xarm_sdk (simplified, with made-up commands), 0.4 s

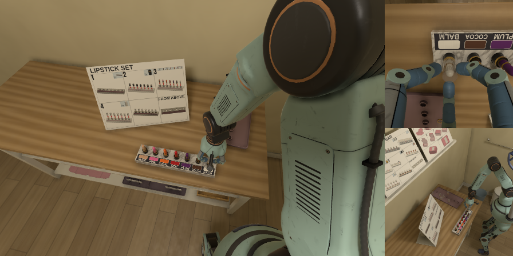R 338 118 88, 0 1 -100, 70 71 1, 25, tips 0 -21 146, 18 10 147, -18 10 146. Base. Head -3 56. Camera 41 207 746, 56 -3 -83, -5 -100 0
arm.set_servo_cartesian([338.0, 118.3, 87.7, 179.4, -0.2, 135.5])
arm.set_gripper_position(149)
arm.move_thumb(0.0, -20.6, 146.3)
arm.move_index(17.8, 10.1, 146.8)
arm.move_middle(-17.6, 10.2, 146.1)
base.move(0.0, 0.0, 0.0)
head.move(-2.8, 56.0)

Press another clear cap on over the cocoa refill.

arm.set_servo_cartesian([337.5, 117.8, 109.0, 179.4, -0.2, 135.5])
arm.move_thumb(0.0, -20.2, 146.3)
arm.move_index(17.1, 9.8, 146.3)
arm.move_middle(-18.0, 10.7, 146.1)
base.move(0.0, -0.1, 0.0)
